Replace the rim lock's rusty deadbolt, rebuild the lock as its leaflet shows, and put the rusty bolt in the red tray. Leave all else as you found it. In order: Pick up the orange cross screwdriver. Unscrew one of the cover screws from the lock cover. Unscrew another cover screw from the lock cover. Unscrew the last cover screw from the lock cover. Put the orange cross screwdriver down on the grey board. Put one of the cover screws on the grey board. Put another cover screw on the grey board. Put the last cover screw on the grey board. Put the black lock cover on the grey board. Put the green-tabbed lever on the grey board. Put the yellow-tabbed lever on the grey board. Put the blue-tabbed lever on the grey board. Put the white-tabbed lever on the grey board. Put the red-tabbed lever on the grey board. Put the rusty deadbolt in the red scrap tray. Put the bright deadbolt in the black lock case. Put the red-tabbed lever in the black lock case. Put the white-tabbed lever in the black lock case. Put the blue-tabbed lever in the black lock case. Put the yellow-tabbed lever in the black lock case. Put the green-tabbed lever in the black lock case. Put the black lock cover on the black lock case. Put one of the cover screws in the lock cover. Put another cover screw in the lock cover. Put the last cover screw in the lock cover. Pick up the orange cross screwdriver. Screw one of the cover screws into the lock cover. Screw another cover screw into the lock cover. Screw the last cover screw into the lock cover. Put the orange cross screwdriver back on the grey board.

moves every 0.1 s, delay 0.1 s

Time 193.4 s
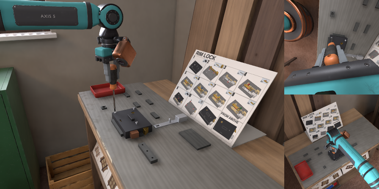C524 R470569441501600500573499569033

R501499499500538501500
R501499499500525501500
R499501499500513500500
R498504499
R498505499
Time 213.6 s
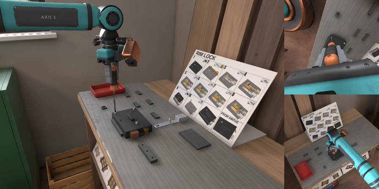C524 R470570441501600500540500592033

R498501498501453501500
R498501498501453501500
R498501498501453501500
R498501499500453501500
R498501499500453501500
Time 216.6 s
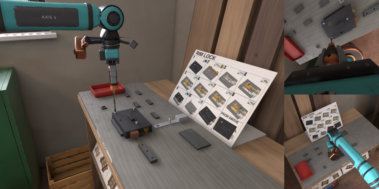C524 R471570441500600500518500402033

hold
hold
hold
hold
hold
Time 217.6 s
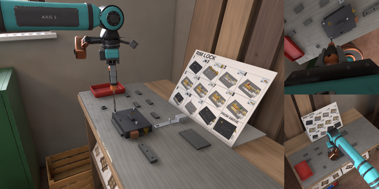C524 R471570441500600500518500402033

R499494500500505500500
R500497499500512500500
R500498498500524500500
R500499499500536500500
R499499499500548500500
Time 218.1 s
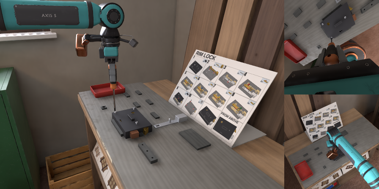C524 R471568440500600500505500400033

R499499499500556500500
R498499498501560500500
R497498499501562499500
R497498500500562499500
R497498500500562499500
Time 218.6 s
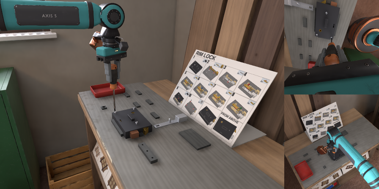C524 R470569440499600500430500429033

R499498500500562500500
R499498500500563500500
R498498500500563500500
R497499500500563499500
R497499500500562499500
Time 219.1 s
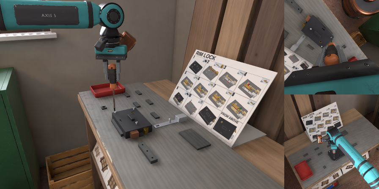C524 R470568440499600500402499518033

R497499500500562499500
R499499501500562500500
R499498501500563500500
R500498500500563500500
R500498501499563500500
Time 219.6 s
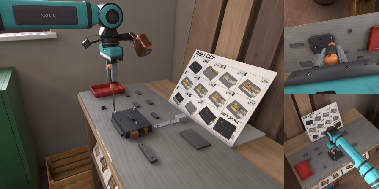C524 R470568441500600501458499591033

R500498501499562500500
R499499502499562500500
R499498501500562500500
R499498500500563500500
R500498500500563500500
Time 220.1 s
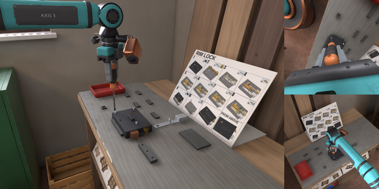C524 R470568441501600500551500586033

R501499499500563501500
R501499499500562501500
R502499499500562501500
R500499499500562500500
R500499499500562500500
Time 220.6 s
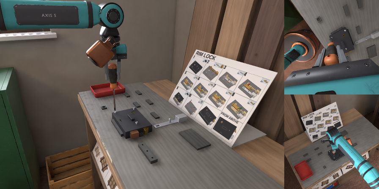C524 R470568441500600500600500507033

R499499499500557500500
R499499500500549500500
R499499499501536500500
R499498499501524500500
R499498498501513500500
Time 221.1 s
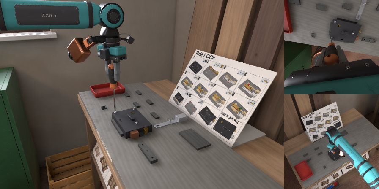C524 R471568441500600499574499432033

hold
hold
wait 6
R499501500
R499503499
R500505499
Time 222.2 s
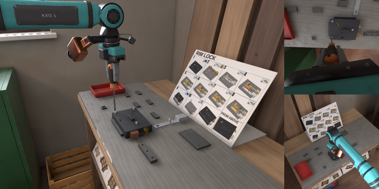C524 R470568441500600500565500424033

R500505499
R500503499500496500500
R500502500500491500500
R500502501500482500500
R500502501500473500500
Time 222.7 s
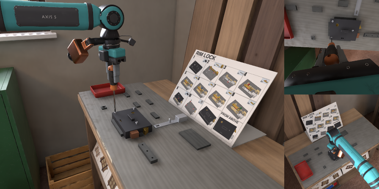C524 R471570441500600500569500427033

R499502501500464500500
R499502501500458500500
R499502501500454500500
R498502501500453500500
R498502500501453500500
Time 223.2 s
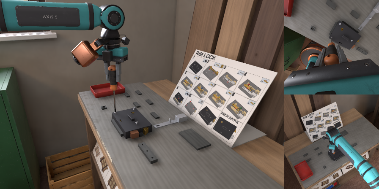C524 R471570441500600499596500472033

R498502500501453500500
R498502500501453500500
R499501499501453500500
R499501499501453500500
R498501499501453500500
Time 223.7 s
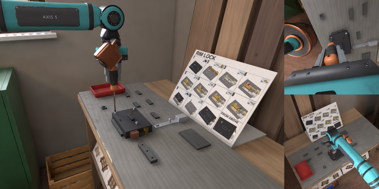C524 R471570441500600500591500543033

R498501500500452500500
R499500500500452500500
R499501500500453500500
R499501499501453500500
R498501499501453500500
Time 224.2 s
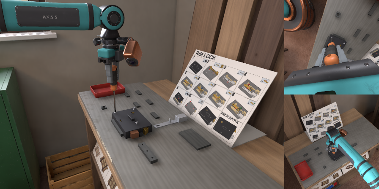C524 R471570441500600499539501592033

R498501499501453500500
R498501498501453500500
R498501498501453500500
R498501499500453500500
R499501499500452500500
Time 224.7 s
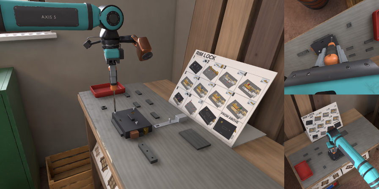C524 R470570441500600500469500595033

R500501499500452501500
R500501499500453501500
R498501499500453500500
R499501499500453500500
R498501499500453500500
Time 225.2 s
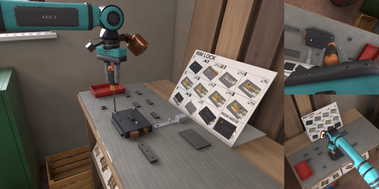C524 R470570441500600500414500551033

R500501499500453501500
R500501499500453501500
R500500499500453501500
R500500500500453501500
R500501500500452501500
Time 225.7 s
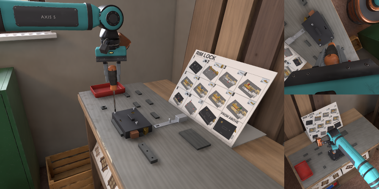C524 R470570440500600500402500481033

R499501499500452500500
R498501499500453500500
R499501499500453500500
R500501500499453501500
R500501500499453501500
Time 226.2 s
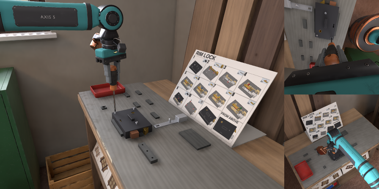C524 R470570440501600500439501421033

R500501501499454501500
R499501500500457500500
R499501499500462500500
R499501500500472500500
R500501500500482500500
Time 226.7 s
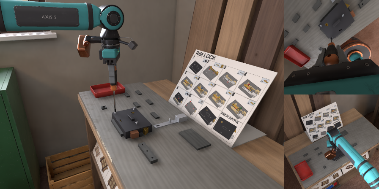C524 R471570440500600500502500400033

R501501501499490501500
hold
R500501500500499500500
R499501499
hold
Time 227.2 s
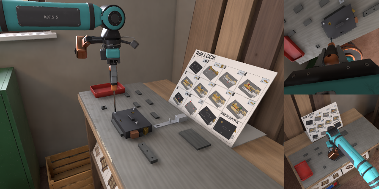C524 R471570441499600499519500402033

hold
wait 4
R499498500
R499496500
R499494500
R499492499
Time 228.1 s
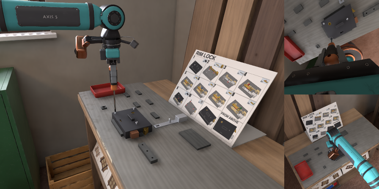C524 R471570441500600500518500402033

R499494500500505500500
R498496500500512500500
R498498500500524500500
R499498499500536500500
R499498499500548500500
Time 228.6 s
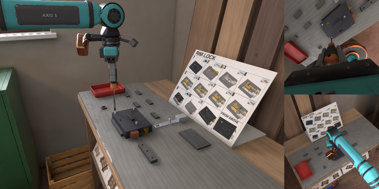C524 R471568441500600500500500400033

R499499499500556500500
R497499498501560499500
R497499497501561499500
R497498497501562499500
R499498499500563500500
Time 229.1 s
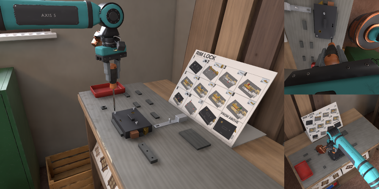C524 R470568440500600500423500436033

R499499500500563500500
R499499501500562500500
R498499501500562499500
R497498500500562499500
R499498500500563500500
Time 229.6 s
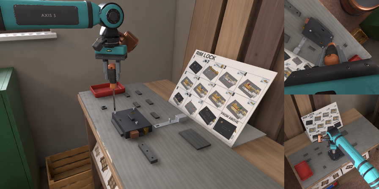C524 R470568441500600500404500527033

R499498500500563500500
R499499500500562500500
R499498501499562500500
R499498501499562500500
R500498501499563500500
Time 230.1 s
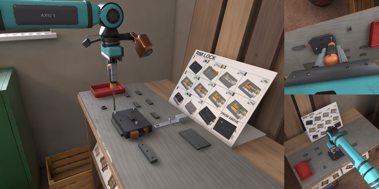C524 R470568441500600501467499594033

R499499500500563500500
R499499500500563500500
R499499500500562500500
R500499501499562500500
R499499500500562500500
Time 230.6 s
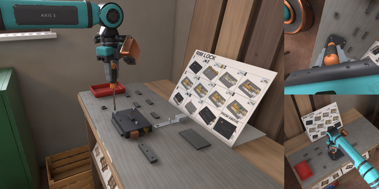C524 R470568441500600501559499581033

R499499500500563500500
R499499500500563500500
R501498500500562501500
R501499500500562501500
R501499499500561501500
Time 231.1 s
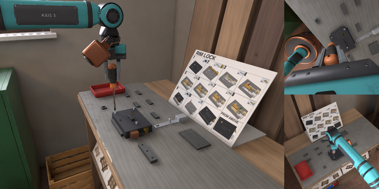C524 R470568441501600500600499498033

R499499499500557500500
R499498499500549500500
R499498498501537500500
R499499498501524500500
R499499498501513500500
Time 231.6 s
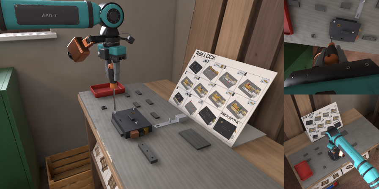C524 R471568441500600500571500430033

hold
hold
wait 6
R500501500
R500503500
R500505500
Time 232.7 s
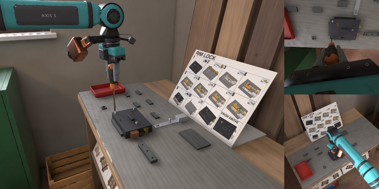C524 R471569441500600500566500425033

R500505500
R500503500500497500500
R500502501500492500500
R500502501500482500500
R500503501500473500500
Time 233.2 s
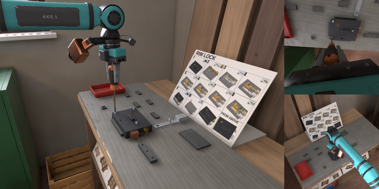C524 R471570441500600499570500429033

R500502500501464500500
R500502500501458500500
R500502500501454500500
R498501500501453499500
R498501500501453499500
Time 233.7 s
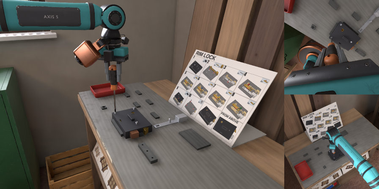C524 R471570441499600499598501479033

R498501500501453499500
R498502501500452499500
R497501501500452499500
R497501500501453499500
R498501500501453500500
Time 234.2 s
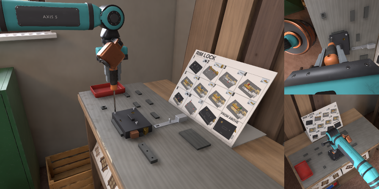C524 R470570441500600499587500549033

R498501499501453500500
R498501499501453500500
R498501499501453500500
R498501500501453500500
R498501501500453500500
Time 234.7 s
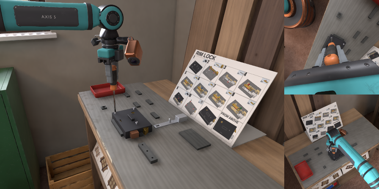C524 R470570441500600500533500594033

R498500501500453500500
R499501499501453501500
R499501498502453501500
R499501498502453501500
R498501499501452500500
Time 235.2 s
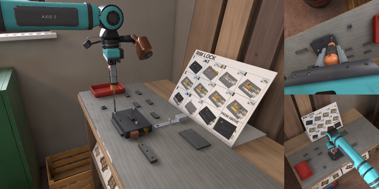C524 R470570441500600500462500593033

R498501499501452500500
R499501499501453501500
R499501499501453501500
R499501500500453501500
R499501501500453501500
